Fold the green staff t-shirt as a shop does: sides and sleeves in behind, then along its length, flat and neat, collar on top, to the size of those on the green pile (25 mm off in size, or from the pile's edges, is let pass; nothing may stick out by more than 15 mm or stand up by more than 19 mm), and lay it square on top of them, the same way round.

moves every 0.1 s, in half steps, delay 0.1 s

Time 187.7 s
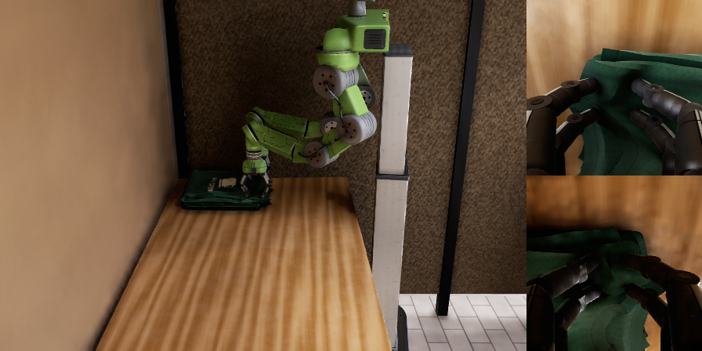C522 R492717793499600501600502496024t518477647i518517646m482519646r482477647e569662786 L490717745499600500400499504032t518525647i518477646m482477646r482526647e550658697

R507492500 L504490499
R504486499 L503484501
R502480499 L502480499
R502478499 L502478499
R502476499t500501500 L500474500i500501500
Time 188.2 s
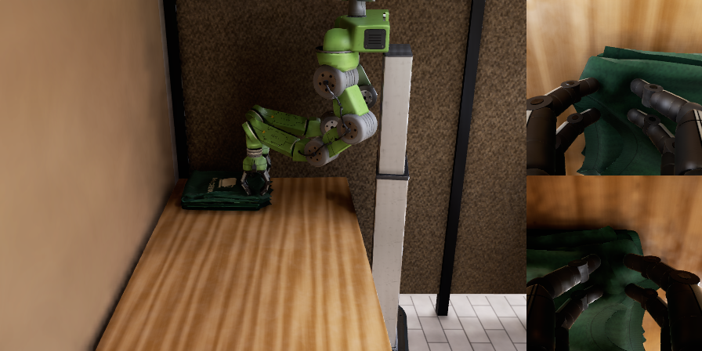C522 R493715793500600501600500496022t518479647i518517646m482519646r482480647e569661786 L490714744500600500400500504031t518524647i518477646m482477646r482523647e550657697

R502476499t500496500i500508500m500505500r500495500 L502476499t500503500i500497501m500496501r500504500
Rt500494500i500509500m500507500r500494500 L502486499
R502496499r500494500 Li500497500
Rr500497500 Lm500499500
hold
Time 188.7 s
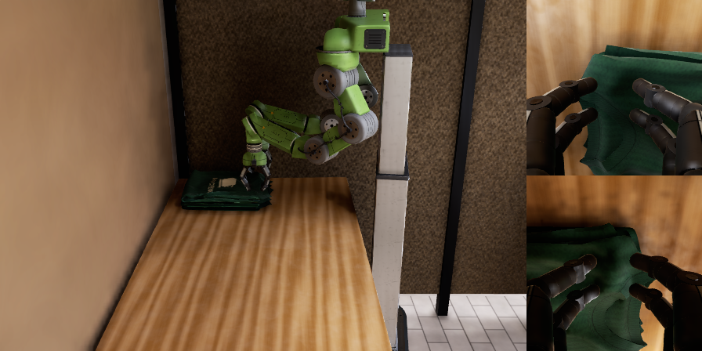C522 R493710793500600500600500496034t518474647i518525646m482525646r482475647e569659786 L490710744500600500400500504036t518526647i518474647m482474647r482526647e550655697

R502498499t500498500i500503500m500503500r500498500 L500498500t500502500i500497500m500498500r500502500
R500490500t500492500i500508500m500508500r500492500 L500490500t500508500i500492500m500492500r500508500
R496482501t500487500i500513500m500513500r500487500 L497482499501500502500t500513500i500487500m500487500r500513500
R493476500499500503500t500484500i500517500m500516500r500483500 L494478499t500516500i500484500m500483500r500516500
R492472498t500483500i500518500m500518500r500482500 L492474498499500503500t500517500i500482500m500482500r500518500
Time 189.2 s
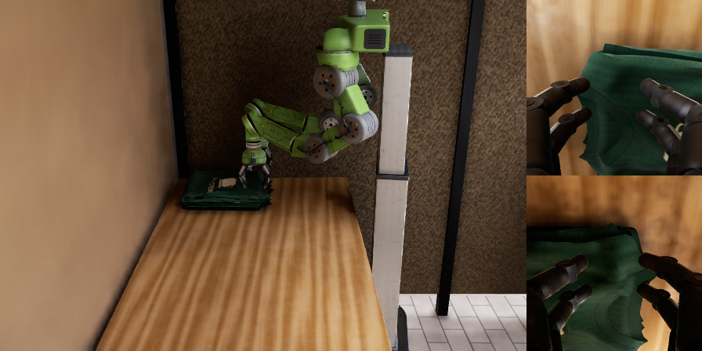C522 R492708793500600500600500496056t518463647i518535646m482535647r482465647e568658786 L490707745500600500400500504056t518537647i518464647m482464647r482536647e550655697

R488468500t500483500i500518500m500518500r500482500 L488468500t500517500i500482500m500482500r500518500
R486466500499500503500t500483500i500518500m500518500r500482500 L487464502501500504500t500516500i500482500m500482500r500518500
R481464500t500485500i500518500m500518500r500482500 L484464501t500518499i500482499m500482499r500518499
R479464501499500503500t500483499i500518499m500518499r500482499 L480466499501500504500t500518499i500482499m500482499r500518499
R477464501501500504500i500513499m500513499r500487499 L476466499501500504500t500510500i500487499m500487499r500513499
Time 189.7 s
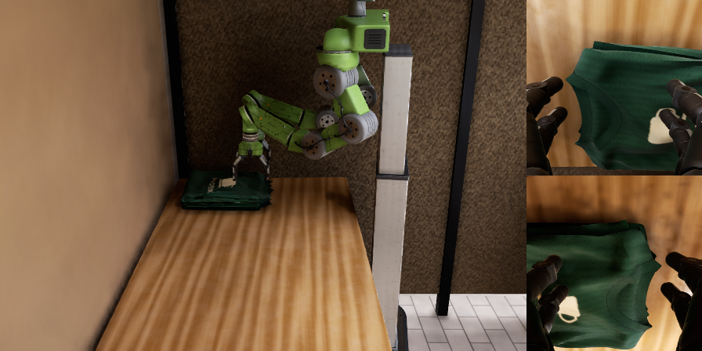C522 R487699793497600500600503496112t518436647i518564647m482564647r482436647e564655787 L485698745497600500400497504112t518565647i518436647m482436647r482564647e548651698

R474466500502500506500t500493500i500507500 L474466500501500504500t500504501i500493500
R469466501500500507500t500497500 L471466502500500507500t500504500
R467468500499500506500t500499500 L469468501t500502499
R465470501501500504500 L467470500501500504500
R465470501502500506500 L464472500502500506500t500499500
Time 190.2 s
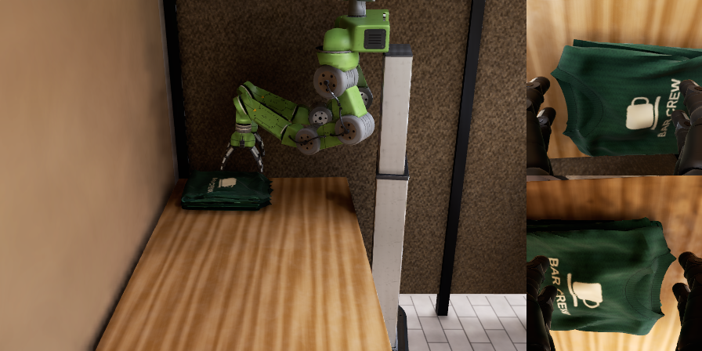C522 R480691793493600500600507496126t518426647i518574647m482574646r482426646e557651787 L478690745493600501400493504126t518575647i518426646m482426646r482574646e543648701

R467474500500500507500 L465476501500500507500
R467478500 L468480502499500506500
R469482501501500504500 L471484500501500504500
R472486501501500504500 L473486499501500504500
R478488500501500504500 L477488501
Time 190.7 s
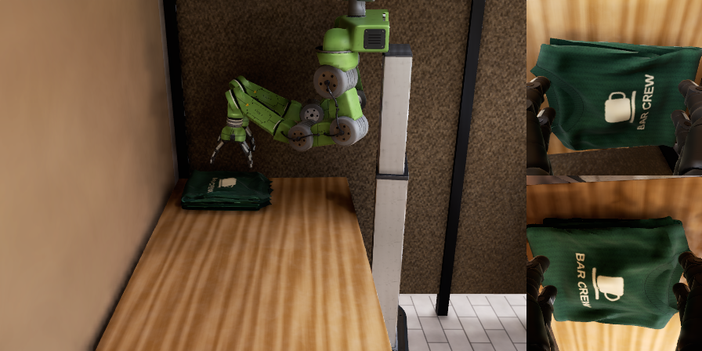C522 R469684794488599500599512496126t518426646i518574647m482574646r482426646e549648788 L467684745488599501401488504126t518574647i518426646m482426646r482574646e537646704

R483490499 L484490501499500503500
L492494498
hold
R502498499
hold
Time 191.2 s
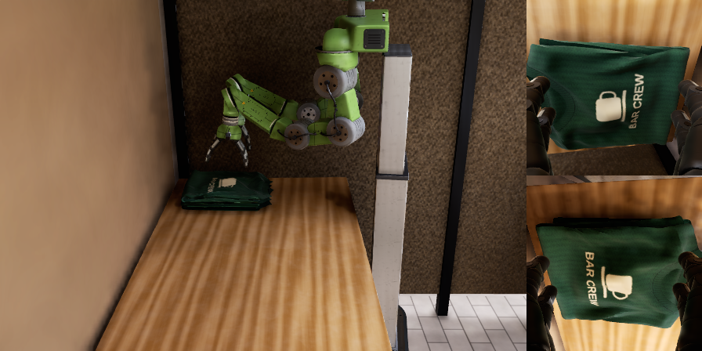C522 R465683794487599500599513496126t518426646i518574647m482574646r482426646e546647788 L463682745487599500401487504126t518574647i518426646m482426646r482574646e534645706

R504498499 L504498499501500502500
R512494500501500504500 L512494500501500504500
R523488499500500507500 L523488499501500504500
R535484499500500507500 L535484499500500507500
R541478497499500510500 L544480498499500510500
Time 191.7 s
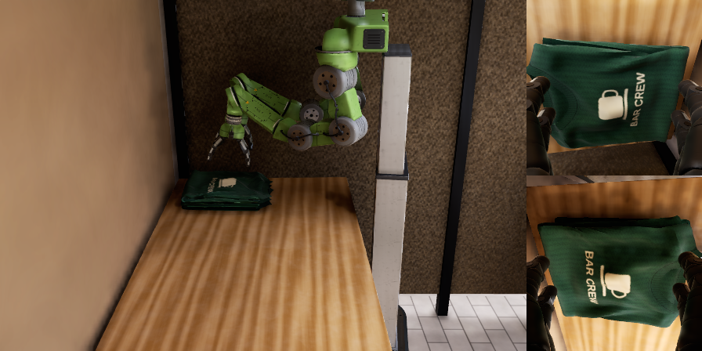C522 R468681794483599500599517496126t518426646i518574647m482574646r482426646e549648788 L466681745484599501401484504126t518574647i518426646m482426646r482574646e536645705

R548476497500500512500 L548476497500500512500
R553474497500500512500 L553474497500500512500
R556474497500500512500 L556474497502500513500
R557474496502500513500 L556474497502500513500
R556474497502500513500 L556474497500500512500
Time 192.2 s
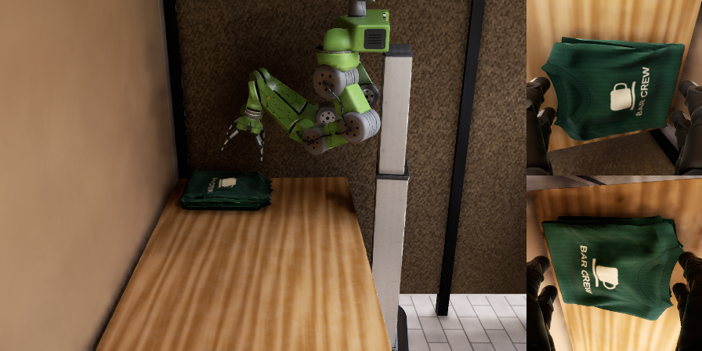C522 R482674793471596501596529496126t518426646i518574647m482574646r482426646e565651787 L480674745471596502404471504126t518574647i518426646m482426646r482574646e549647698

R553474497500500512500 L554474498500500512500
R548476497499500510500 L548478497499498510500
R542480499501500509500 L541480497499498510500
R535486499500500507500 L535484499500500507500
R525488498501500504500 L528488499499500506500
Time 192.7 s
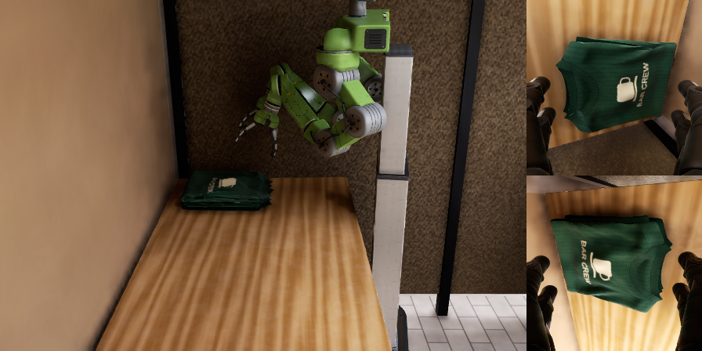C522 R494667793460592501592540496126t518426646i518574647m482574646r482426646e581654785 L493667744460592502408460503126t518574647i518426646m482426646r482574646e558647691

R513494498 L513494498499500503500
R504498499500500500500
R500500500
hold
hold
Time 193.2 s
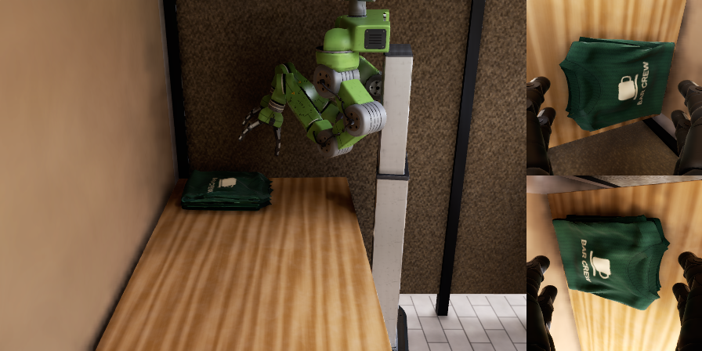C522 R497666793459591501591541496126t518426646i518574647m482574646r482426646e585654785 L495666744459591502409459503126t518574647i518426646m482426646r482574646e560647689

hold
hold
hold
hold
hold
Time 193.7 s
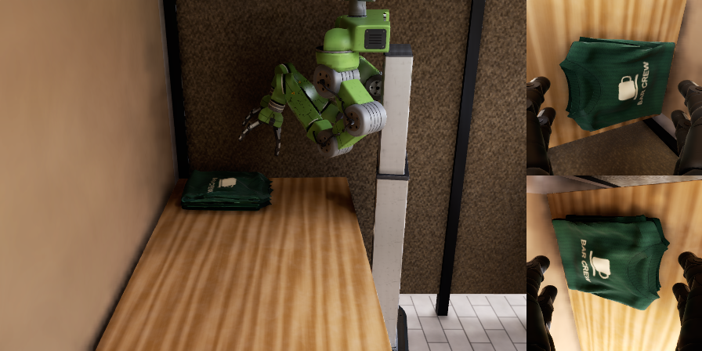C522 R497666793459591501591541496126t518426646i518574647m482574646r482426646e585654785 L495666744459591502409459503126t518574647i518426646m482426646r482574646e560647689

hold
hold
hold
hold
hold
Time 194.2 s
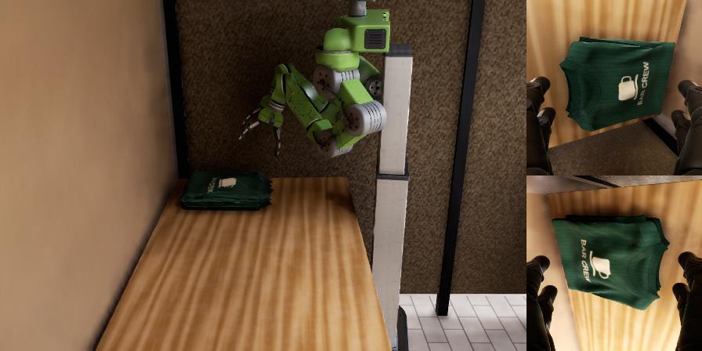C522 R497666793459591501591541496126t518426646i518574647m482574646r482426646e585654785 L495666744459591502409459503126t518574647i518426646m482426646r482574646e560647689

done
